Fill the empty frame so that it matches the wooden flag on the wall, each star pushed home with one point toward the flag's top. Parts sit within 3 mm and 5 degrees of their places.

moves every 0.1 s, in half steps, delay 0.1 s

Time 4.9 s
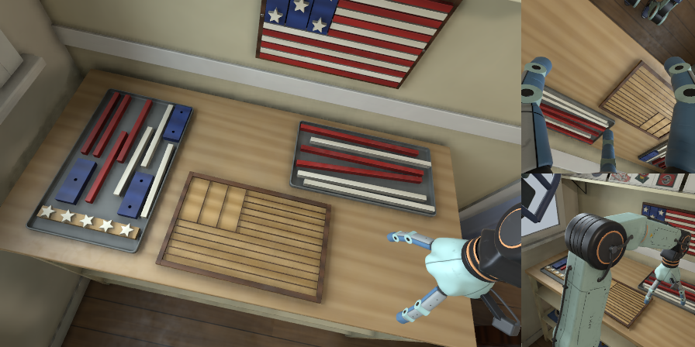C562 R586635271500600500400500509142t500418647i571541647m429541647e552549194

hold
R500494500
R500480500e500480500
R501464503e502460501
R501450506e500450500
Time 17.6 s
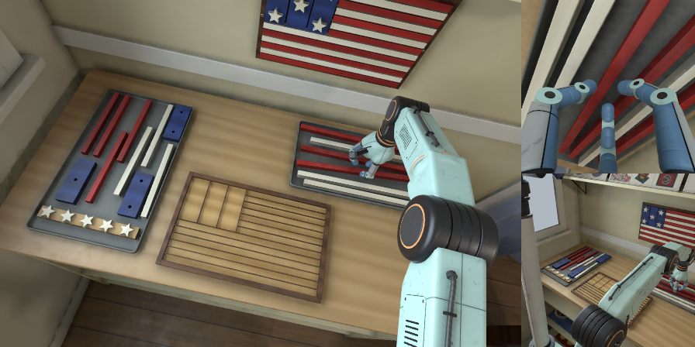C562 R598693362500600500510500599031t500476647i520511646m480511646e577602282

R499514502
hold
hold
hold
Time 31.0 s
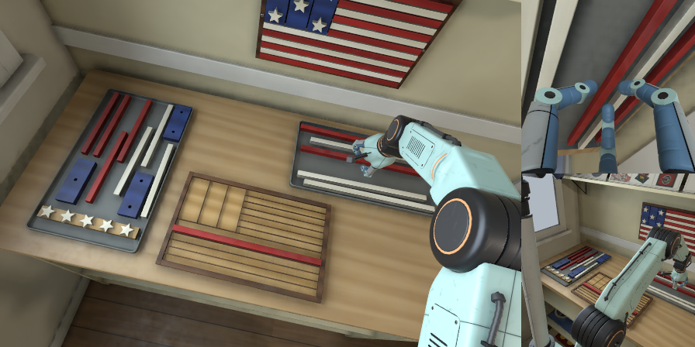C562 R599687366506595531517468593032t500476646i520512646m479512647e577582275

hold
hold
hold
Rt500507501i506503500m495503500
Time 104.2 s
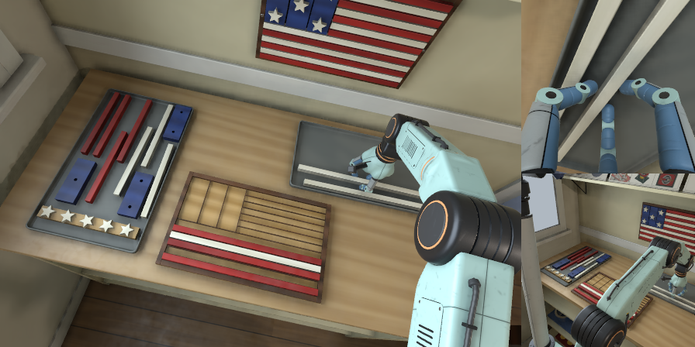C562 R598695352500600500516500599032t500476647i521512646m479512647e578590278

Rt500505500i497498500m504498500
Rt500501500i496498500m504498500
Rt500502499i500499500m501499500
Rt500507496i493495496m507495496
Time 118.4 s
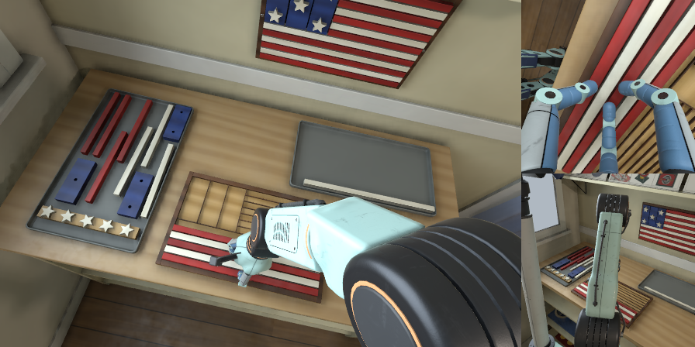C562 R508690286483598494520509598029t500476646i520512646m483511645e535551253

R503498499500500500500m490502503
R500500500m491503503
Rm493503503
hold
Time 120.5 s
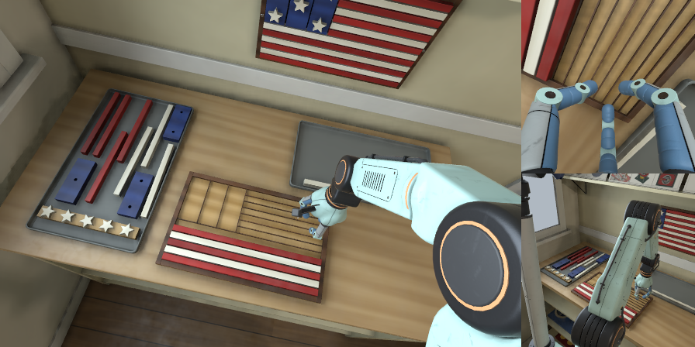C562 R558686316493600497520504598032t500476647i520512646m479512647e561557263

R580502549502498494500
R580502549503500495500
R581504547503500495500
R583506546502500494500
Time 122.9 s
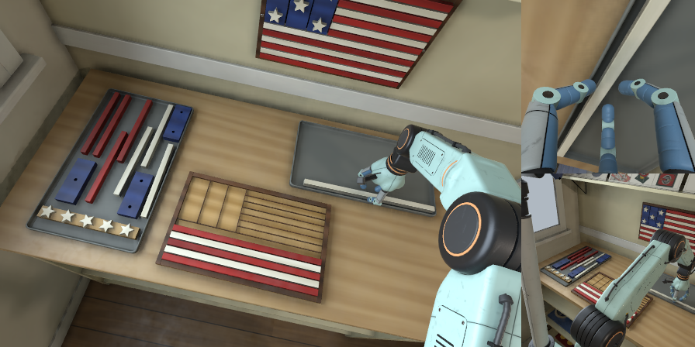C562 R601693342500600499519501598034t500474647i520512646m479512647e580581274

Rt500503501
hold
Rt500504500
Rt500504500
R500516500t500505500
R499508494
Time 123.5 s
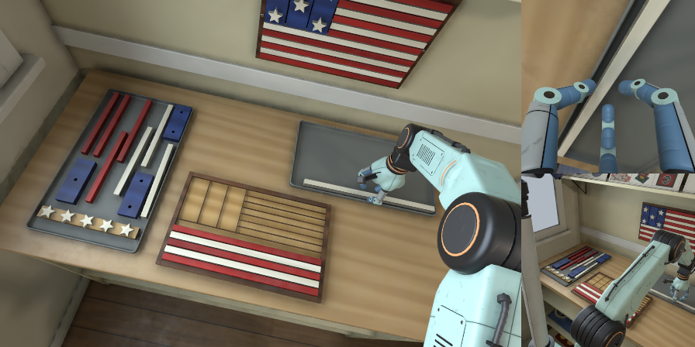C562 R601693342500600498519502598033t500474647i520512646m479512647e580581274

R499504497t500504500
R501500503
R503502507t500501500
R502502508t500499500
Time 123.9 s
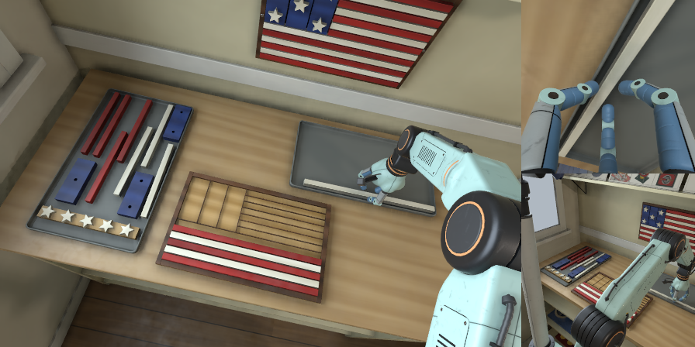C562 R601693341500600499519501598030t500479647i520512646m479512647e580580274

R502502508t500498500
R502504508
R501506506t500498499
R501506506
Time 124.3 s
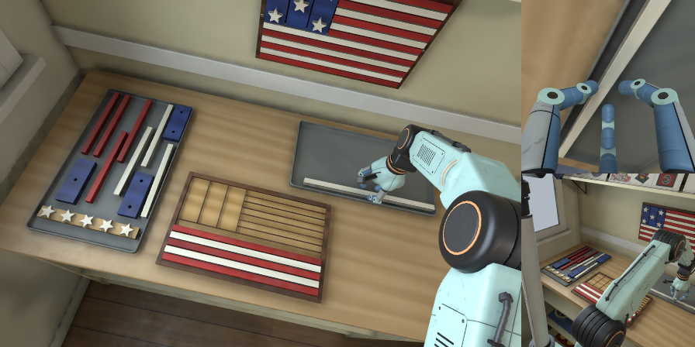C562 R602693343500600500519500598032t500477647i520512646m479512647e580582274

R501506506
R501508506
R499506504
R501504503
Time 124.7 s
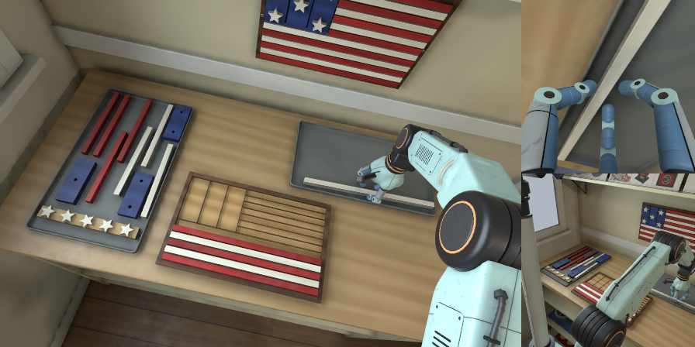C562 R602695344500600500519500598032t500475646i520512646m479512647e580584275

hold
R500502500
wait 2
Rt500504500i496497500m505497499
R500502500
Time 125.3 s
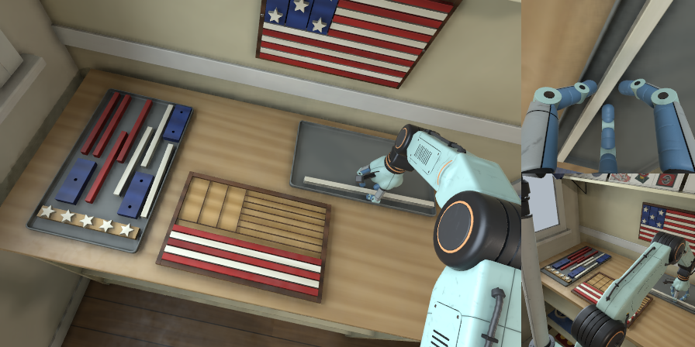C562 R602695344500600500519500598032t500475646i520512646m479512647e580584275

Ri496497500m505497500
Rt500504500i496498500m504498500
Rt500499500i499500500m501500500
Rt500505498i493496496m507496496
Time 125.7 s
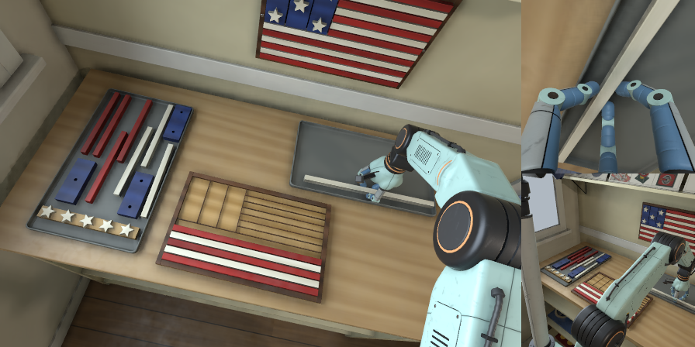C562 R602695344500600500519500598022t500479647i515510647m484510647e580584275

Rt500511495i486491492m514492492
Rt500516493i482489489m518489489
Rt500515493i487490492m512490492
Rt500517491i492490494m507491495
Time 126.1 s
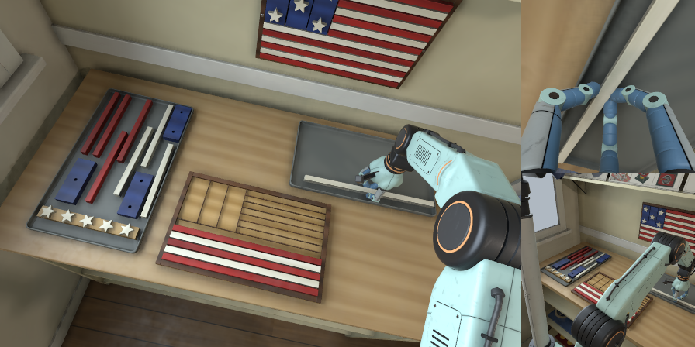C562 R602695344500600500519500598010t500480646i506507642m494507642e580584275

Rt500518492i494490495m506490496
Rt500516493i490490492m510491493
hold
hold
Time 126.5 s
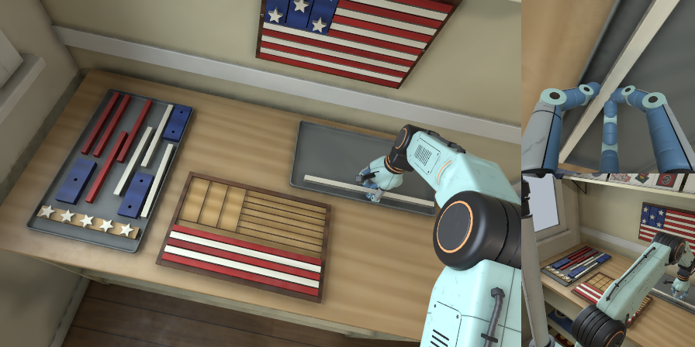C562 R602695344500600500519500598010t500481646i506507643m494508643e580584275

R501494498
R501486498
R500484500
R498484499
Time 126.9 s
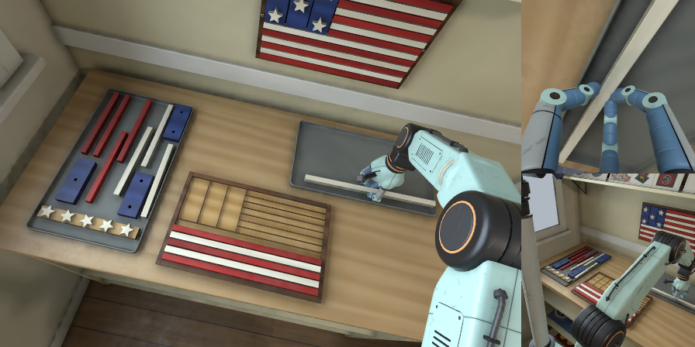C562 R602693344500600500519500598010t500481646i506507643m494508643e580583275

R497478498
R495472497
R495482497
hold
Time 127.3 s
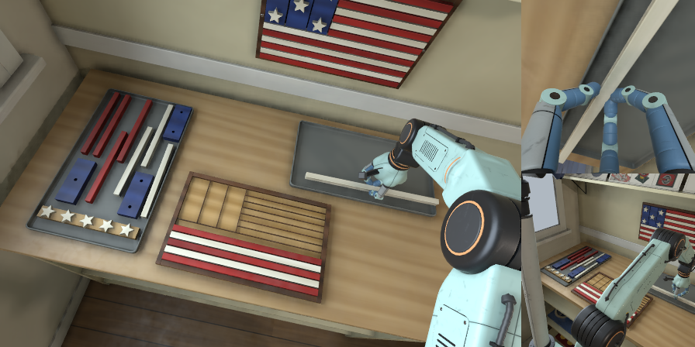C562 R601689344500600500519500598010t500481646i506507643m494508643e580580274

R500500500
hold
R498498499
R486488496
R469476489
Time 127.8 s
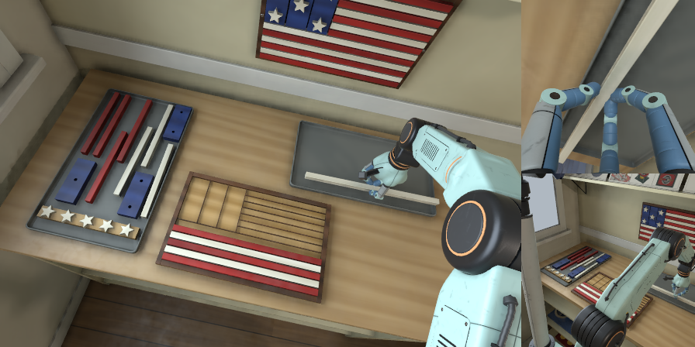C562 R601688343500600500519500598010t500481646i506507643m494508643e579579273

R451474479
R437478472
R426486467497500501500
R421494464496500502500
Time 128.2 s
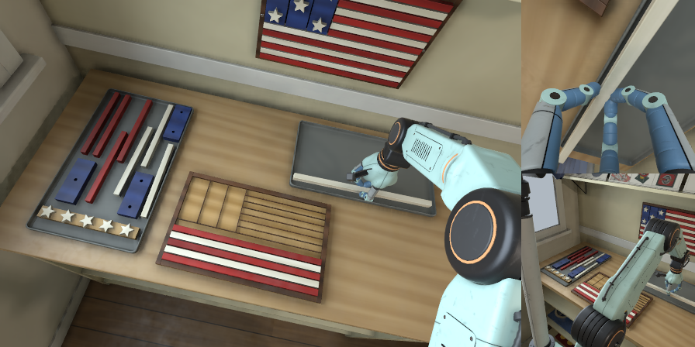C562 R587683337500600500519500598010t500481646i506507643m494508643e571568269

R420498465
R421496467498502503500
R420496468495502504500
R420498468
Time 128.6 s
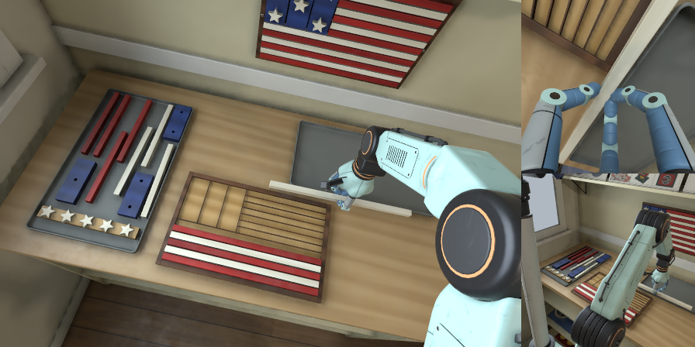C562 R569682330499600498520502598010t500481646i506507643m494508642e563562266

R421498467498500503500
R421498467498502503500m509490492
R424498466498502503500
R424500466
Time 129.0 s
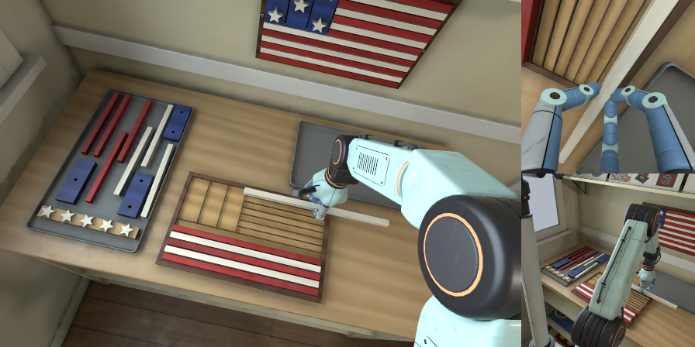C562 R552682323497600497521504598009t500481646i506507643m494508642e555558263

R423498468496500502500
R422500469495502504500
R422500469
R422500469498500503500
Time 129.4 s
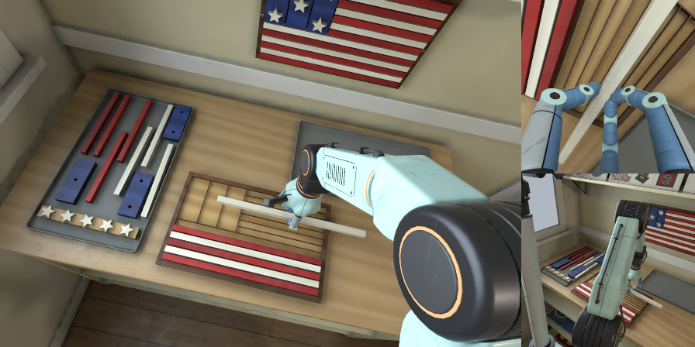C562 R534682316496600495522506597009t500481646i506507643m494507642e547556261

R420498468498500503500
R422500472498502503500
R436508477
R455518482
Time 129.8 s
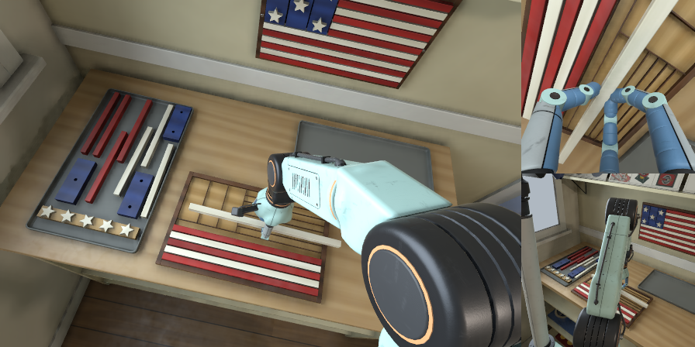C562 R518683309494600493522508597009t500481646i506507643m494507642e539555259

R465522484
R468520486
R478514490
R489510495
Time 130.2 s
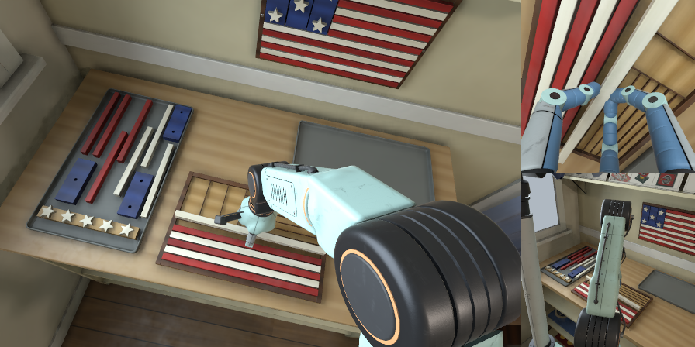C562 R511687306494600493522508597009t500481646i506507643m494507642e535557259

R495508497
R497506498
R498504499
hold
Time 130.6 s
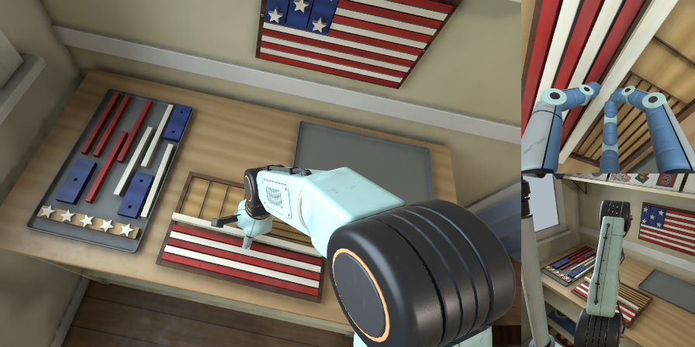C562 R510688306494600493522508597009t500481646i506507643m494507642e534558260

Rm508489493
hold
hold
R500504500
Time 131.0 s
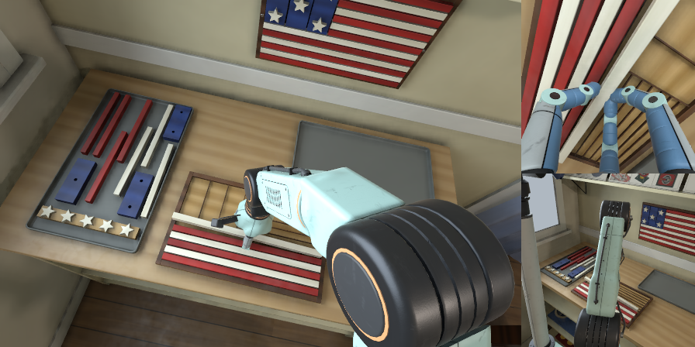C562 R510688306494600493522508597009t500481646i506507643m494507642e534558260

R500506500499500502500
R500508500
R500506500
R500504500
